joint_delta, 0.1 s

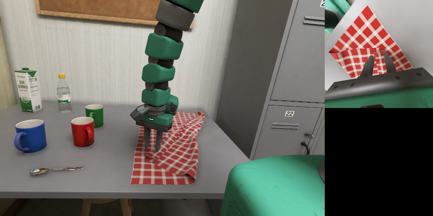R joints -38 16 6 28 -22 7 78, 427 277 59, 1 0 -100, 46 89 1, 30. Torso joints 342. Camera -80 302 362, 95 -9 -31, -7 -99 8

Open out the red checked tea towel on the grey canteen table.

R495505503494502503499507
